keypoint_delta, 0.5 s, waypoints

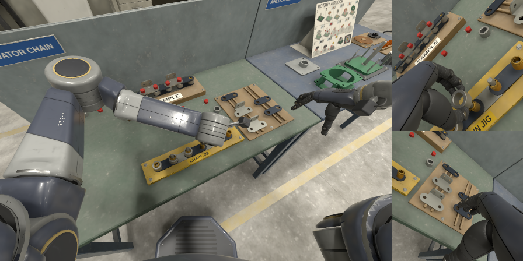R 367 389 326, 0 100 0, -43 0 90, 96, tips 15 -12 123, 21 106 124, 4 106 125, -13 107 122, -28 104 102. L 24 492 320, 0 100 0, 23 0 -97, 25, tips 15 -26 124, 24 -66 125, 6 -66 125, -10 -43 56, -22 -41 51. Base. Head 0 54. Camera 1431, 0 81 58, 100 0 0

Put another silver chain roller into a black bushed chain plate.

R500500500500500500500500500 L499515493497501522503499493t502475492i498514496m501511495r500500500l501501501 B500500500
